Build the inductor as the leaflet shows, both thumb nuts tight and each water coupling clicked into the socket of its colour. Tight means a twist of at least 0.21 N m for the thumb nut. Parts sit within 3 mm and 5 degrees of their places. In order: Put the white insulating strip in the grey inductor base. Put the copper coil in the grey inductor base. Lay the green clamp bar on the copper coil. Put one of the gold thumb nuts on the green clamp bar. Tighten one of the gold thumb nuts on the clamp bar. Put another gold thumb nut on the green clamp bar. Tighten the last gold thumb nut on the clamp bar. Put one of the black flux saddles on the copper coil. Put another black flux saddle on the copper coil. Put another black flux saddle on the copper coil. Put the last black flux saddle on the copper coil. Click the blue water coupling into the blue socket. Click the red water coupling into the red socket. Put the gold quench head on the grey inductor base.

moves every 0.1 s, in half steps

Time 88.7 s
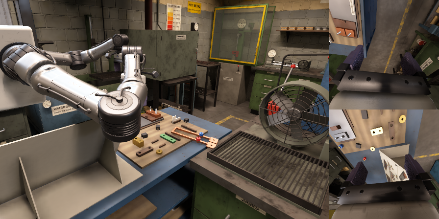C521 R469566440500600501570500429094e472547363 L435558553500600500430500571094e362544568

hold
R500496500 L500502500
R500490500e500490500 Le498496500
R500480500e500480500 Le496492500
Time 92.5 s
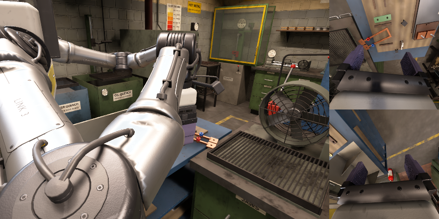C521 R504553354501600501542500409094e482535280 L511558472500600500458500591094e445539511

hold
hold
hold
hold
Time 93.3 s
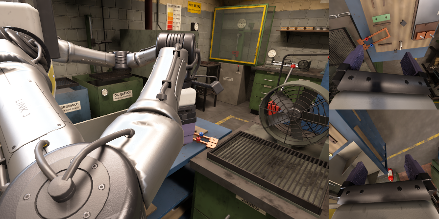C521 R504553354501600500542500409094e482535281 L511560474500600500456500590094e443537514

L502530532500492500500e484484524
L502536538500490500460e482486524
L503546546500488500460e482492524
L507552552500486500460
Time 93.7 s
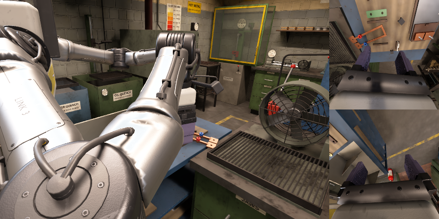C521 R504553354501600500542500409094e482535281 L511568482500600501450500586058e440534519

L507556558500486500462
L505560562500484500500
L505566562500484500500
L507564562500484498500
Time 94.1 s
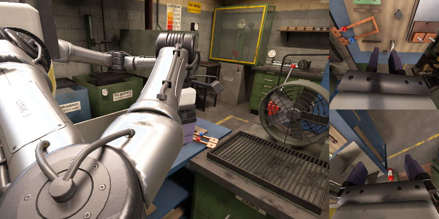C521 R504553354501600501542500409094e482536281 L513581495500600500440500580022e436539521

L507564560500484498500
L507562556500486500500
L505564546500490500500
L504564536500492500500
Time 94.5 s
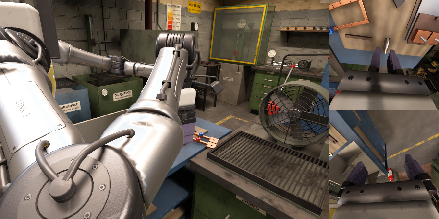C521 R504553354501600500542500409094e482536281 L515595507500600500432500573020e434545520

L502562524502494500500
L502556514502496498500
L500550508500498498500
L500540506
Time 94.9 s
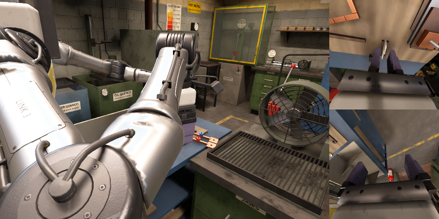C521 R504553354501600500542500409094e482536281 L515608511500600500430500571020e434550517

L500526502
L500514500
L500506500
hold
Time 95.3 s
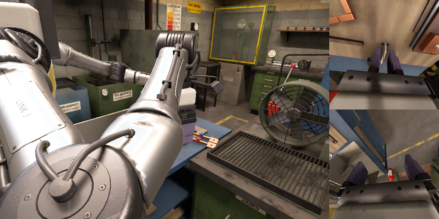C521 R504553354501600500542500409094e482536281 L515612511500600500430500571020e434552516

hold
L498504500
L498510500
L498518500
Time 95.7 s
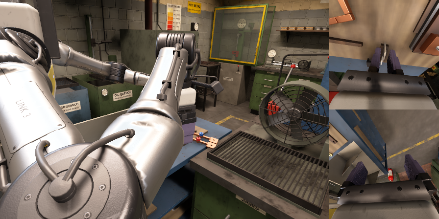C521 R504553354501600501542500409094e482536281 L515613512500600500430500571020e434552516

L500520500
L500518500
L500512500500498500500
hold
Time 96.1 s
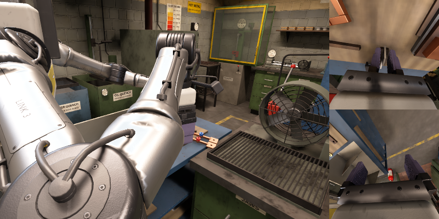C521 R504553354501600500542500409094e482536281 L514617512500600500429500571020e435554515

hold
L500498500500500500480
hold
hold
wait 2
